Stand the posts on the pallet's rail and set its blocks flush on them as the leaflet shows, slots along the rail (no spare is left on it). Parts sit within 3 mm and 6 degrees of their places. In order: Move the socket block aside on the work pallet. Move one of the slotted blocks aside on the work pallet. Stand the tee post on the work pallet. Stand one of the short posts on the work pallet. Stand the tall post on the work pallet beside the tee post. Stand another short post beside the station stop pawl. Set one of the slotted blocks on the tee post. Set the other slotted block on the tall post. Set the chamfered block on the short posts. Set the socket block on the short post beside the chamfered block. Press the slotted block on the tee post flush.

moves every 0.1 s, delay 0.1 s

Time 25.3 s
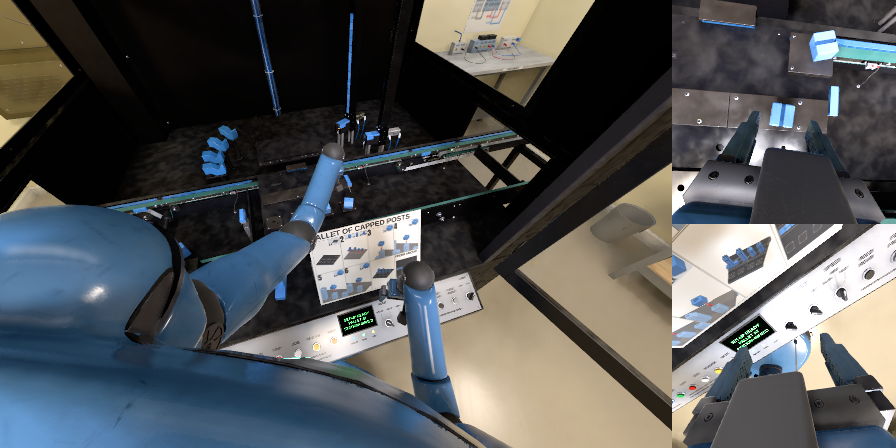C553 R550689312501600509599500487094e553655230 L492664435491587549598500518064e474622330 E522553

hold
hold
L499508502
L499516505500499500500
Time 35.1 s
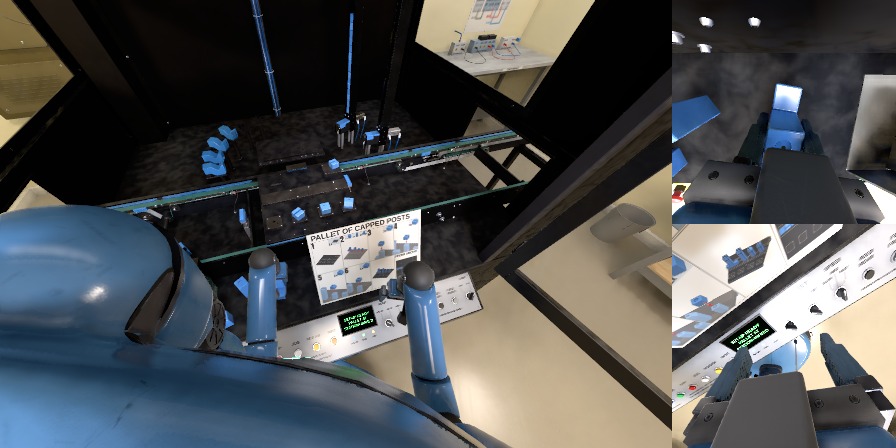C553 R550689312501600509599500487094e553655230 L445706338499598518600500509042e455654249 E522553

L500490500
L500496500
hold
hold
L503488500500503500500
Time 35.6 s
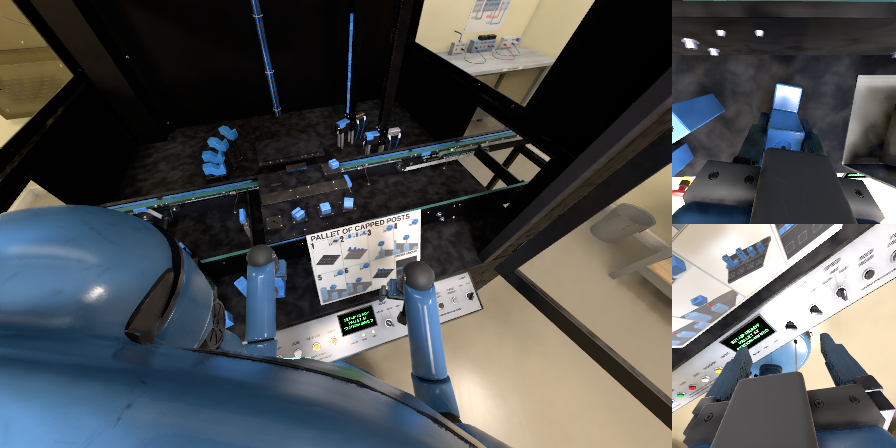C553 R550689312501600509599500487094e553655230 L445702338499598518600500509042e455654249 E522553

L505476501501507500500
L507464501502510500500
L509456501503513500500
L509452504506515500500
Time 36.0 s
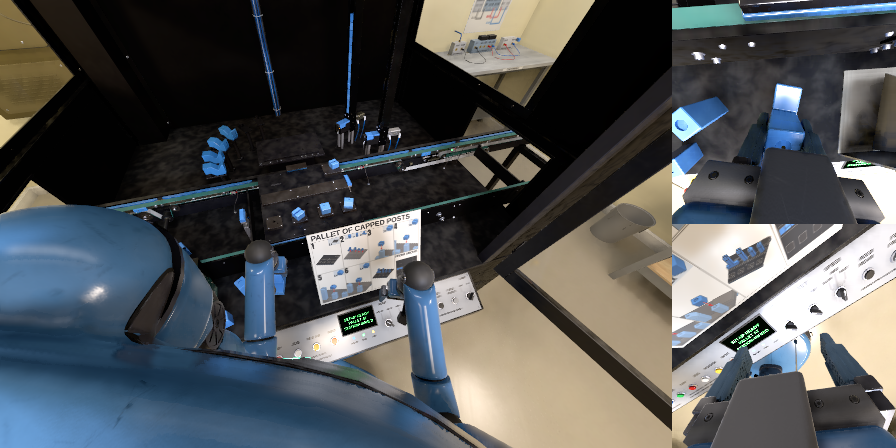C553 R550689312501600509599500487094e553655230 L447693339500598519600500500042e455654250 E522553

L508451507508516499500
L506455515509515498500
L503461524510515497500
L499468535510514497500
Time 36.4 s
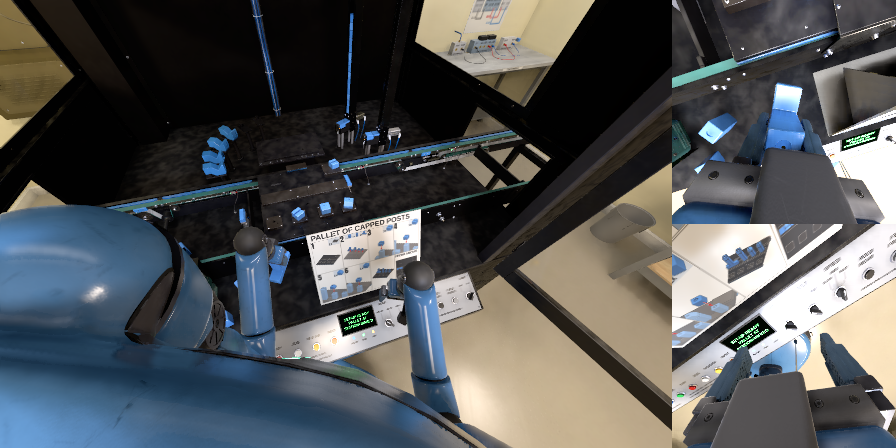C553 R550689312501600509599500487094e553655231 L450670344509595531597500474042e454655259 E522553

L495475544509514497500
L494480549508514497500
L493483551506513497500
L492485550504513498500
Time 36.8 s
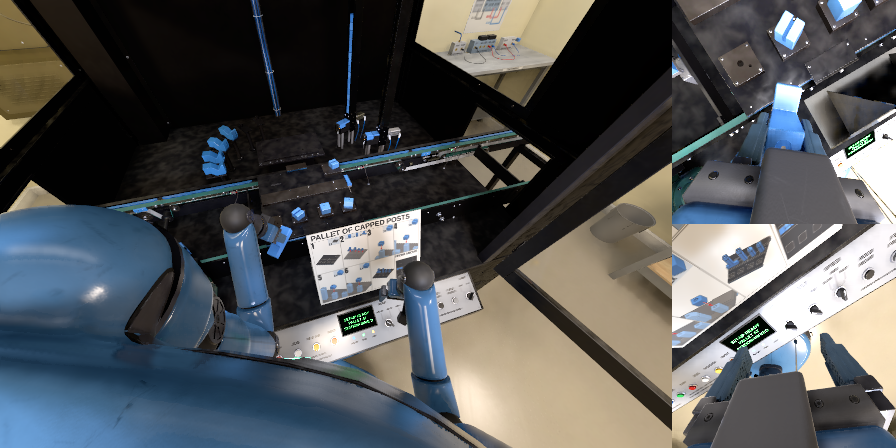C553 R550689312501600509599500487094e553655230 L449661360519590539590499456042e451655274 E522553

L491487550503513499500
L490490550501514500500
L490493549499515501500
L490497546498516503500
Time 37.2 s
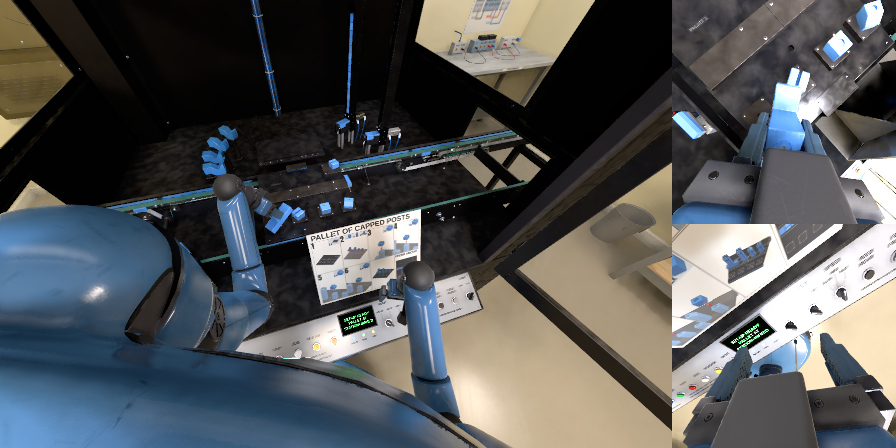C553 R550689312501600509599500487094e553655230 L445656383529588536579499438042e445648297 E522553

L490500542496516505500
L491503537495516507500
L491505533495516508500
L491507530495515508500
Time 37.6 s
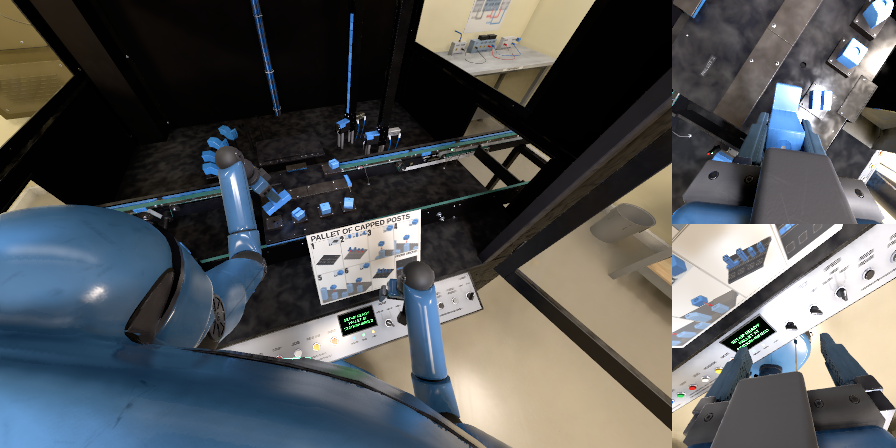C553 R550689311501600509599500487094e553655230 L441656401531592523561499421042e440636317 E522553

L491508529496515509500
L491510528496515509500
L492511526497514509500
L493509521498511507500
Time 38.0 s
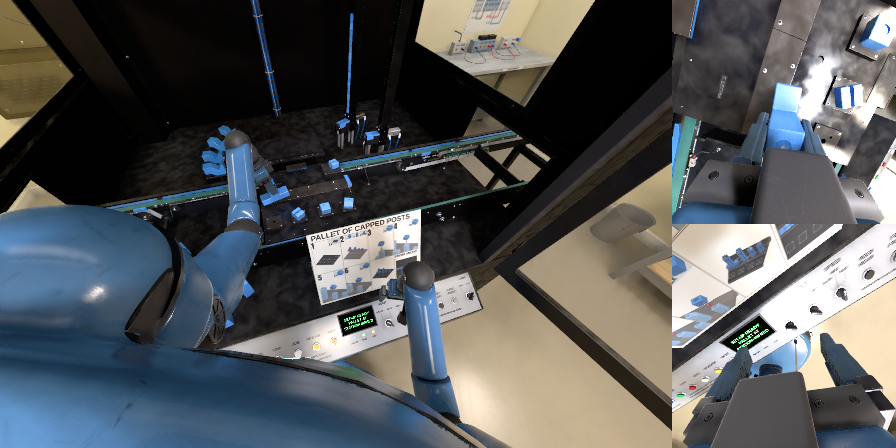C553 R550689312501600509599500487094e553655230 L437660415524597510540499409042e439621333 E522553

L495507515499508505500
L498504507499504503500
hold
L500499499
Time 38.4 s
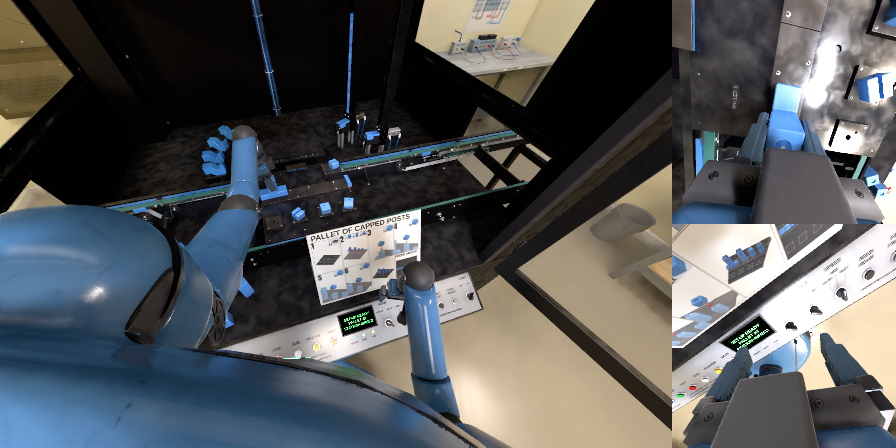C553 R550689311501600509599500487094e553655230 L435664422517598504529499404042e439609340 E522553

hold
hold
hold
L501503498
L501507497501501501500
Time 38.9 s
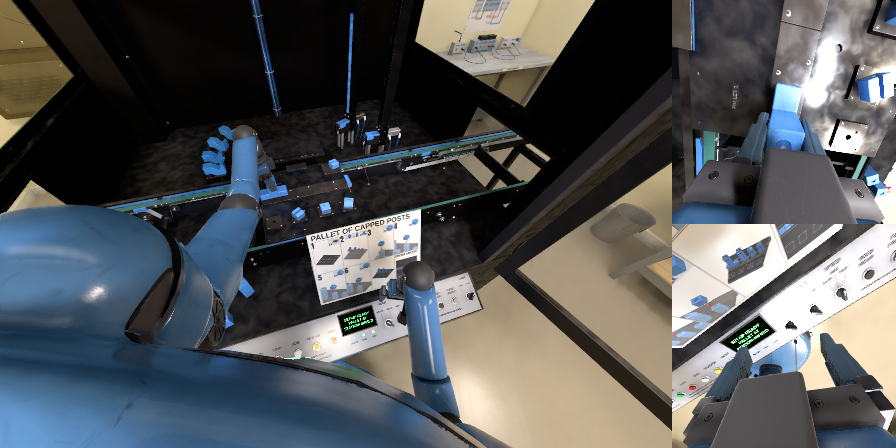C553 R550689311501600509599500487094e553655230 L435664422517598505529499404042e439609341 E522553

L501507497
L500504498500500500522
L500501500500500500500
hold
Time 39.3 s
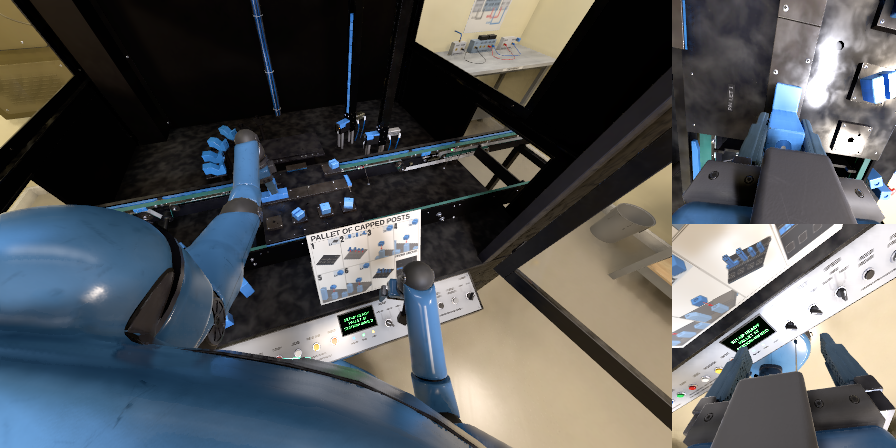C553 R550689312501600509599500487094e553655230 L436667421517598505528500404042e440611339 E522553

hold
hold
hold
hold
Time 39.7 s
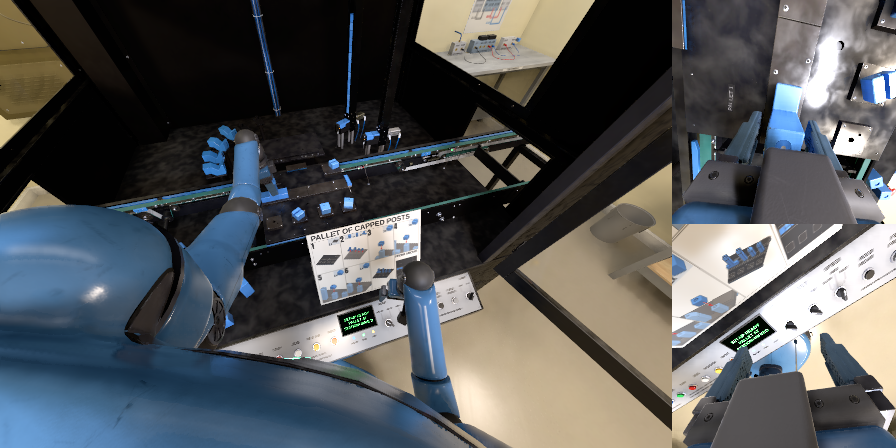C553 R550689312501600509599500487094e553655230 L436667421517598505528500404064e440611340 E522553

hold
R500501500 L500499499
R500504500e500504500 Le500504500
R500507500e500509500 L500499500e500508501
R500511500e500513500 Le499511501
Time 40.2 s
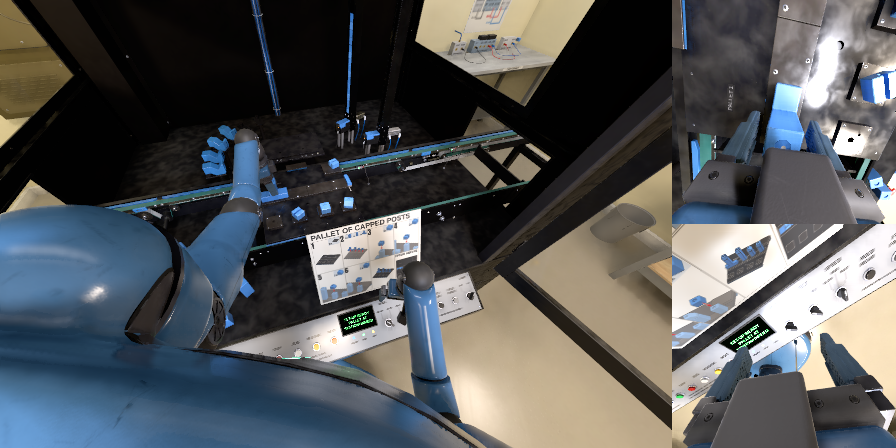C553 R550689312501600509599500487094e553655230 L436665421516598505528500404064e440611340 E522553

R500514500e500515500 Le499513501
R500517500e500517500 Le499514502
R500518499e500519500 Le499515502
R500518499e500519500 Le499515502
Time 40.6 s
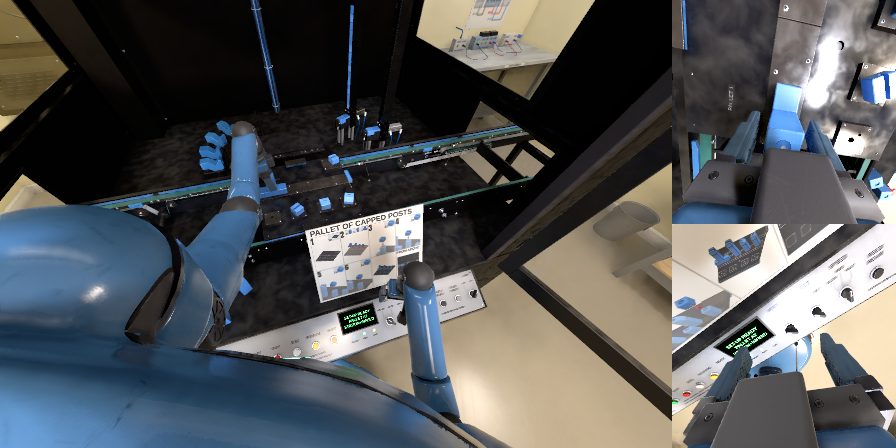C553 R550689312501600509599500487094e553655230 L436657421516598505528500404064e440610340 E522553

R500518500e500519500 Le499514502
R500516500e500517501 Le499513503
R500514500e500515500 Le499511502
R500511500e500511500 L500500500e499508502
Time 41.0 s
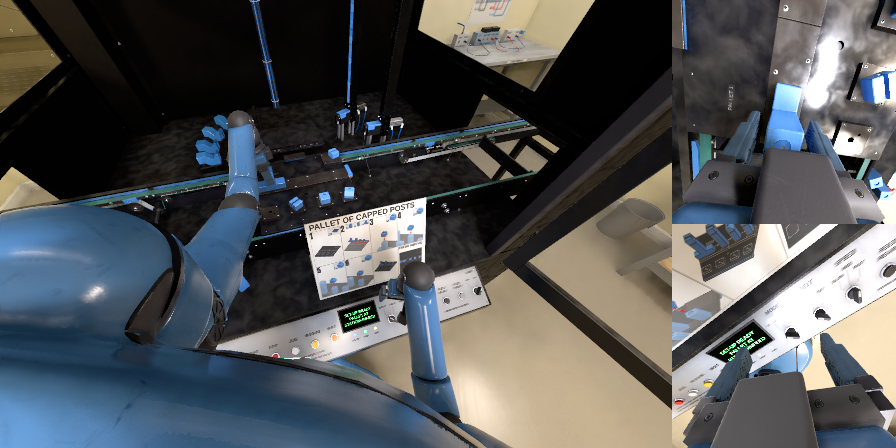C553 R550689311501600509599500487094e553655230 L436650421516598505528500404064e440608341 E522553

R500507500e500508500 Le499505501
R500503500
hold
hold
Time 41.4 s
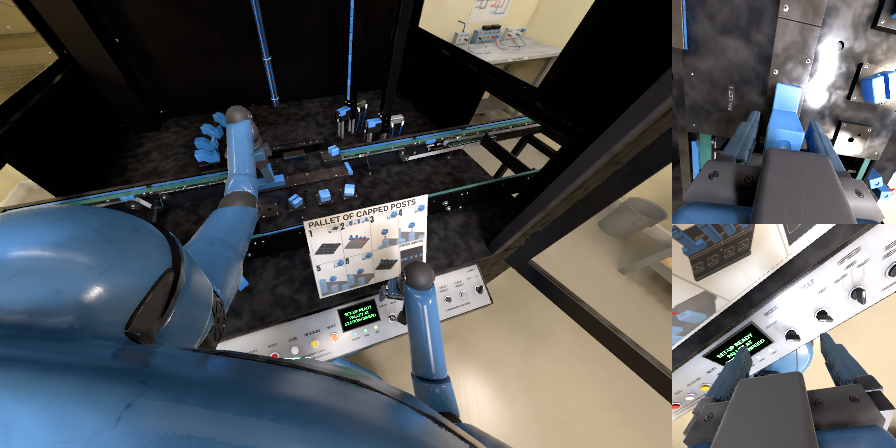C553 R550689312501600509599500487094e553655230 L436648421517598505528500404064e439608341 E522553

hold
L499490499
L497481499500499499500
L491481497501495498500
L484490495501491496500
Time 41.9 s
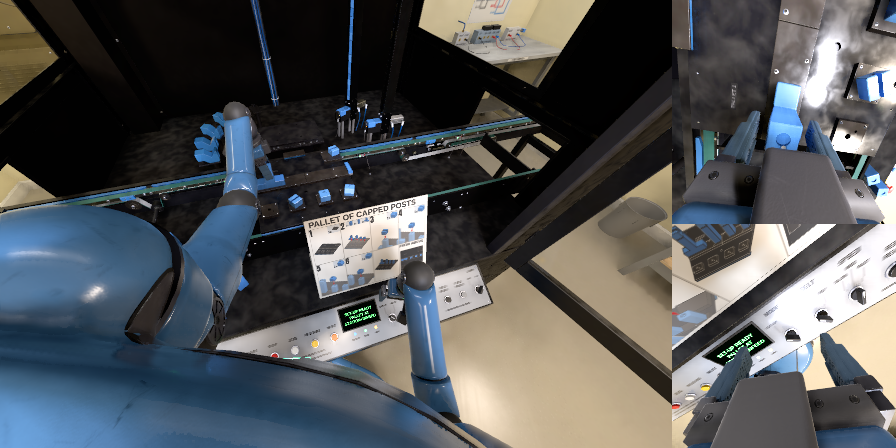C553 R550689312501600509599500487094e553655230 L434643421517598506529500404064e438607342 E522553

L477501492502487495500
L472509489502484495500
L469511487502483497500
L468509486501483498500
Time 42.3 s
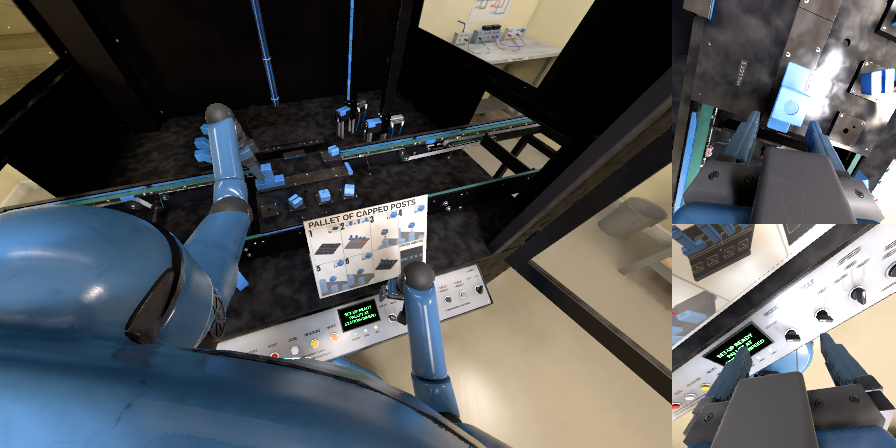C553 R550689312501600509599500487094e553655230 L426643418522597511546500411064e433611338 E522553

L468509484501482498500
L468509483501482499500
L468508482501482499500
L468507482500482499500
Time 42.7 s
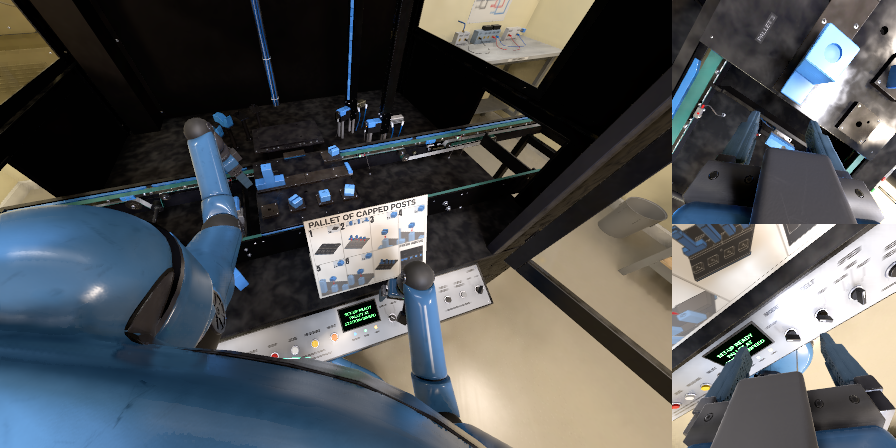C553 R550689312501600509599500487094e553655230 L410648410520596520570500429064e426621329 E522553

L468508481500482500500
L468508481500482500500
L468508481501482500500
L468507481501483500500
